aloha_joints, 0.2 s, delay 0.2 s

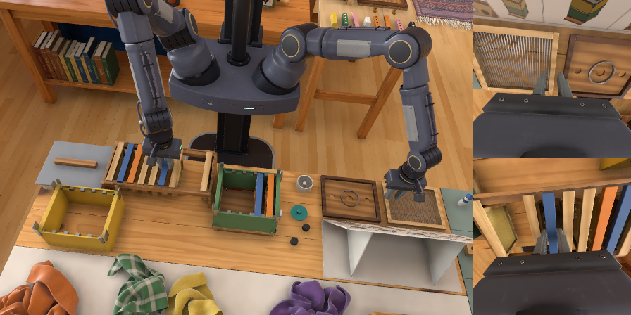R joints -8 43 -10 113 -28 28 26, 410 -189 110, 0 0 -100, 0 -100 0, 18. L joints 45 48 -3 77 -18 42 -34, 400 566 59, 0 0 -100, 0 -100 0, 21. Torso joints 569. Camera 1058 42 1122, -57 -1 -82, -9 99 6
[0.787, 0.838, -0.046, 1.340, -0.318, 0.736, -0.600, 0.19, -0.142, 0.746, -0.178, 1.971, -0.489, 0.496, 0.451, 0.17, 0.569]

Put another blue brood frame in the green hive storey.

[0.787, 0.839, -0.046, 1.340, -0.318, 0.737, -0.600, 0.28, -0.211, 0.509, -0.120, 1.950, -0.412, 0.775, 0.414, 0.08, 0.569]
